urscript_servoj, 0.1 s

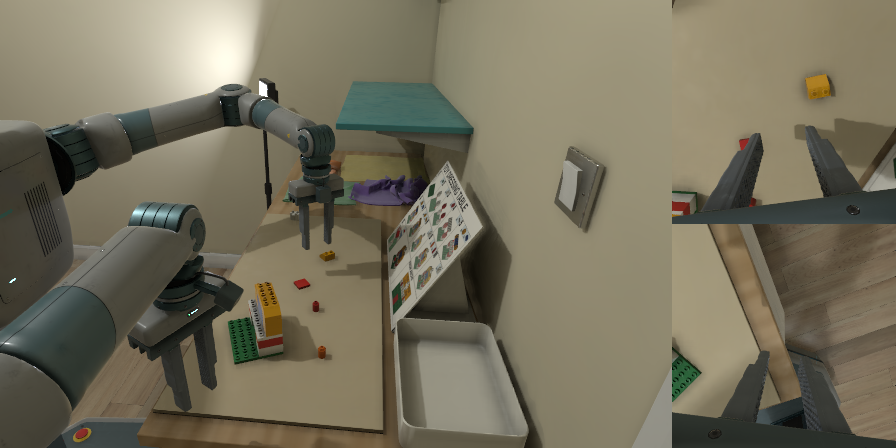R joints 93 47 -87 130 -85 93 -63, 461 -201 897, 0 0 -100, -56 -83 0, 36. L joints 102 48 -104 100 -83 83 -8, 618 294 880, 0 -1 -100, 86 51 0, 52. Torso joints 603. Base. Camera 658 -642 1384, 1 90 -44, 100 0 2
servoj([1.6236, 0.8231, -1.5102, 2.2703, -1.4817, 1.6211, -1.1017]) # right
rq_move(184) # right
servoj([1.7786, 0.8312, -1.8159, 1.7437, -1.4479, 1.4516, -0.1468]) # left
rq_move(152) # left
set_torso([0.603])
set_base([0.000, 0.000, 0.0000])

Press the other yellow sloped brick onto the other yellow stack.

servoj([1.6219, 0.8232, -1.5113, 2.2703, -1.4837, 1.6206, -1.1020]) # right
servoj([1.7274, 0.8867, -1.8367, 1.6378, -1.4914, 1.4168, -0.2588]) # left
set_base([0.000, 0.000, 0.0004])
